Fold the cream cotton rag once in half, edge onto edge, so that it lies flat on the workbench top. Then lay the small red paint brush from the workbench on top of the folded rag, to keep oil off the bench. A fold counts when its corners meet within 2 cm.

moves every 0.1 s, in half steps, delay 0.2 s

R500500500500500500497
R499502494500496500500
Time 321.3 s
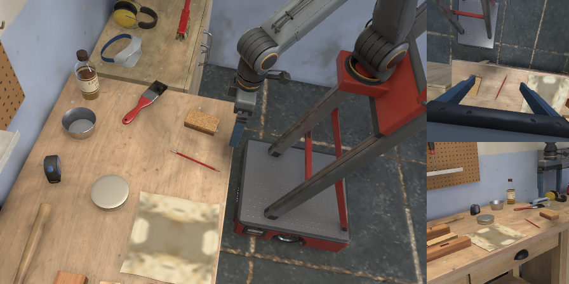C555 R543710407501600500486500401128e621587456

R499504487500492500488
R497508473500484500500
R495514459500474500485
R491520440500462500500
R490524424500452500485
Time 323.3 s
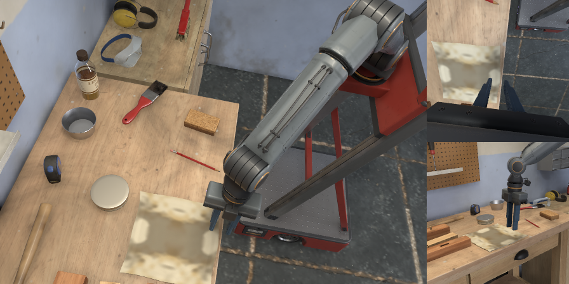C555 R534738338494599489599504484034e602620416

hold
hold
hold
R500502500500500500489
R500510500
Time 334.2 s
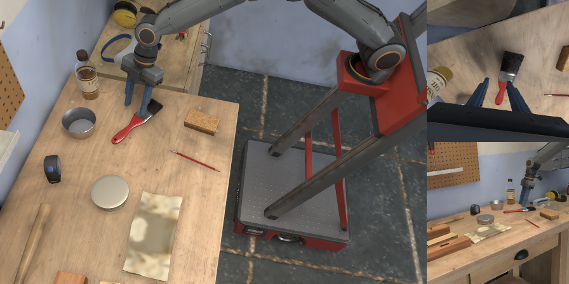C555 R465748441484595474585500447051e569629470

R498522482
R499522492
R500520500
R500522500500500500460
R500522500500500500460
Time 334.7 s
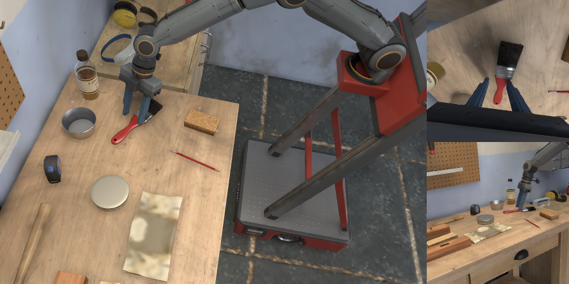C555 R464751438484595474584499446051e567632467

R500522500502500501460
hold
hold
R499522502500500503462
R502524501502500501500
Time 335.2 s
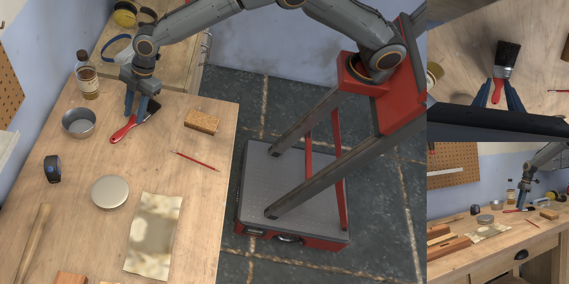C555 R464751438484595473584499446008e567632467

R504526501
hold
hold
R504516501
R503504500501500498540
R499488494501500498540
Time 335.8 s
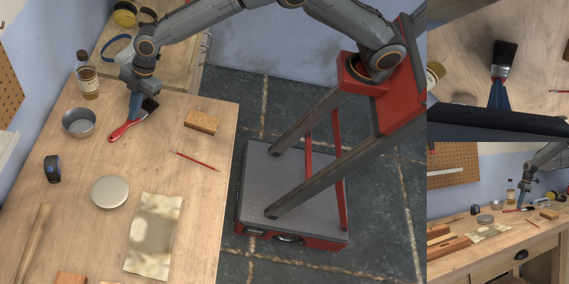C555 R464751438483595474584500446000e567631467

R494474488500500500540
R485472477500500500540
R482484467500500500540
R483494468500500500538
R488498479
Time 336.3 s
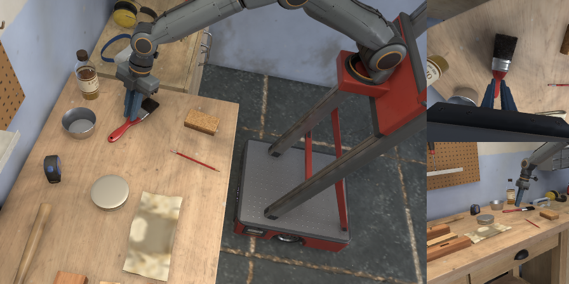C555 R461747432483595474584500446046e567632465

hold
R500500497
hold
hold
R498504499
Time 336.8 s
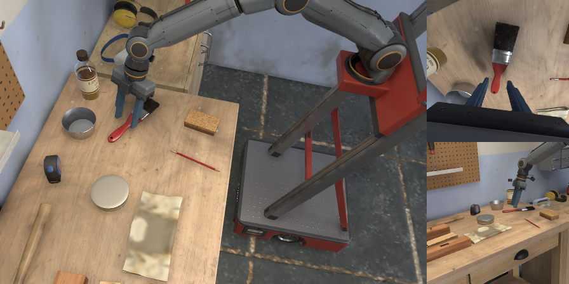C555 R460746430483595474584500446052e567634464

R497512500500502500500
R497520500500504500500
R497526500500504500500
R498526499
R498524499500502500500
R500516500
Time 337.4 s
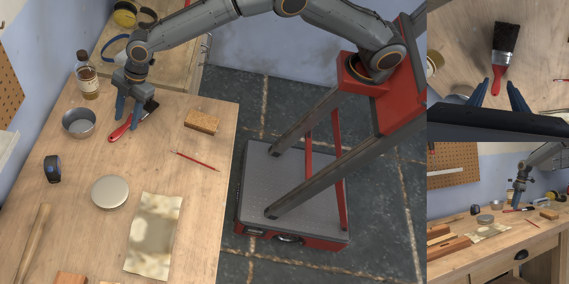C555 R459751430483595475583500444052e565637463

R500510500
R502504501
hold
R500500500
R498500499500500500460
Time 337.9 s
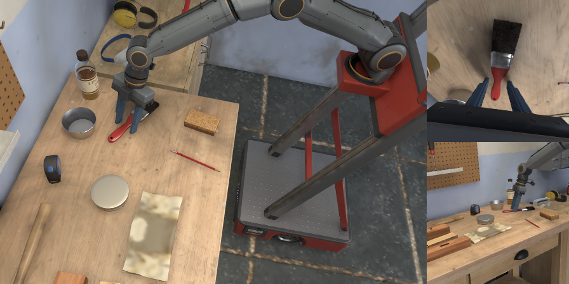C555 R459754430482595475582500443052e565638463

R500500500500500500460
R500500500500500500460
hold
R500500500
R500500500500500500466
